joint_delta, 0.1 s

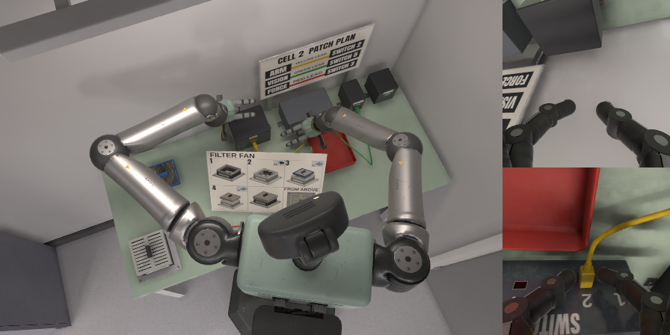R joints 81 8 -121 65 -36 -1 24, 648 9 53, 26 26 -93, -60 80 6, 20, tips 0 -20 144, 23 96 135, 0 18 146, -23 98 133. L joints 107 63 -109 121 -66 -22 64, 574 304 304, 52 1 -85, -14 99 -7, 20, tips 0 19 144, 23 -98 133, 0 -18 147, -23 -98 133. Torso joints 870. Base. Camera -82 80 1620, 32 8 -94, 14 -99 -3

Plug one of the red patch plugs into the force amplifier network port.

R539527494571493491529499t500500500i500506495m500499500r500505496 L500500500501499500500501t500500500i500495495m500500500r500496496 B500500500
